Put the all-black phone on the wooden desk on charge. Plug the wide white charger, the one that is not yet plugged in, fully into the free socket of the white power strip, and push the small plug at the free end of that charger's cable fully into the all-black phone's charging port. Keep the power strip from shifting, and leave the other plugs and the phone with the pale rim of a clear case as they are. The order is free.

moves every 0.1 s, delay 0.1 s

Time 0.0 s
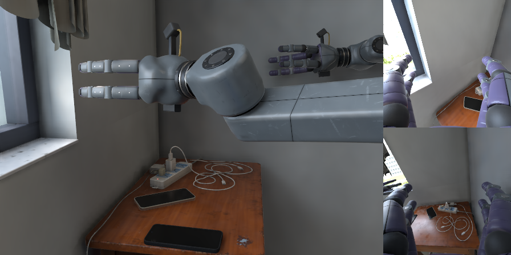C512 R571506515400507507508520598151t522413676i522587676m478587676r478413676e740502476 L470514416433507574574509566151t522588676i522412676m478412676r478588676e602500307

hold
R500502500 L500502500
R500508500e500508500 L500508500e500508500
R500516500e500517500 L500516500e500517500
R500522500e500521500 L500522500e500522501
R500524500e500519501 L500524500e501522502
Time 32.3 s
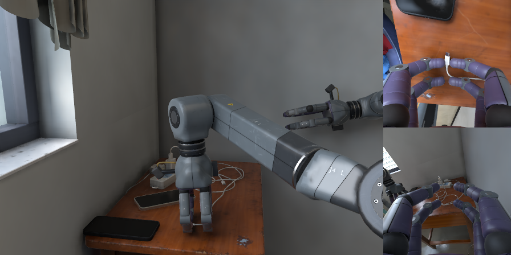C512 R584553514402518510514527595029t522475676i522524676m478524676r478476676e749522472 L506598425508600499507500600006t523513656i522487656m478488656r478512656e569546343

L500501500r500495500
Lm500505501
L500501500t500499499i500502499m500501499r500499499
L500502500t500496498i500506498m500503497r500496497
L500502500i500507498m500504497
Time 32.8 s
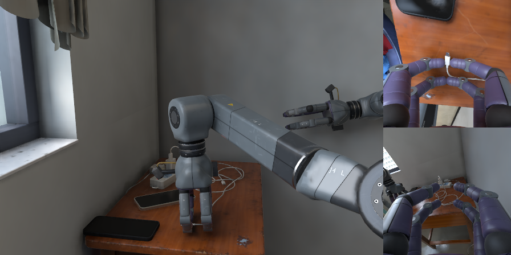C512 R584553514402518510514527595029t522475676i522524676m478524676r478476676e749522472 L506598425508600499507500600008t523514655i522487656m478491656r478508656e569546343

hold
hold
Lm500503498
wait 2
Lt500498499i500503499m500502499r500498499
Lt500500499i500501500m500500501r500499500
L500500500t500502500i500499500m500499500r500502500
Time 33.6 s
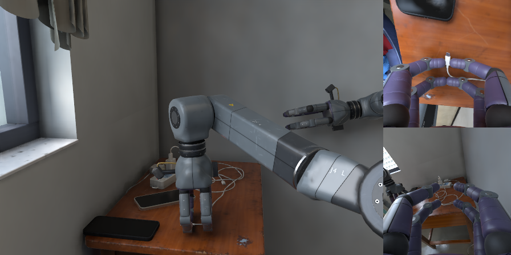C512 R584553514402518510514527595029t522475676i522524676m478524676r478476676e749522472 L506598425508600499507500600007t523514655i522488656m478491655r478507656e569546343

L500499500t500503500i500497500m500497500r500503500
L500498500t500504500i500496500m500497499r500504499
L500497500t500501500i500497500m500495500r500505500
Li500499500m500495500r500506500
L500499500m500496501
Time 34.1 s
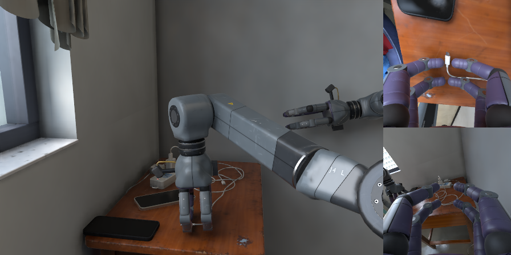C512 R584553514402518510514527595029t522475676i522524676m478524676r478476676e749522472 L506597425508600499507500600013t523517655i522484656m478486655r478513656e569546343

hold
hold
Lt500495500i500504500m500504500r500496500
Li500505500m500505500
Lt500495500i500505500m500505500r500495500
Lt500497500i500505500m500505500r500495500
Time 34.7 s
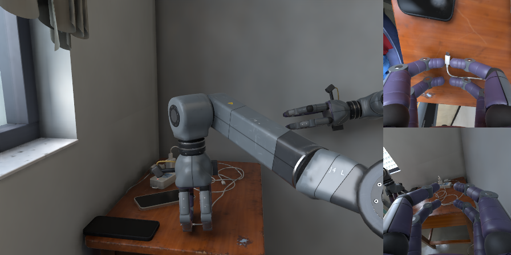C512 R584553514402518510514527595029t522475676i522524676m478524676r478476676e749522472 L506597425508600499507500600005t523512655i522488656m478488656r478513656e569546343

Lt500502500i500500499m500505500r500495500
Li500500499m500505500r500495500
Lt500499500i500502499m500501499r500499500
Lt500496499i500506498m500504497r500497497
hold
